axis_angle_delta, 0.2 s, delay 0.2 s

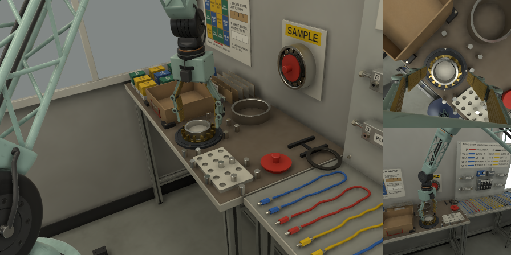R 592 556 69, 1 0 -100, 62 -78 0, 135. Camera 197 -421 646, 30 81 -50, 91 -40 -11

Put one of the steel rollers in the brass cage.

position: 2.7 -2.5 1.4; rotation: -0.26 0.94 0.23 0.3; gripper: 7.4
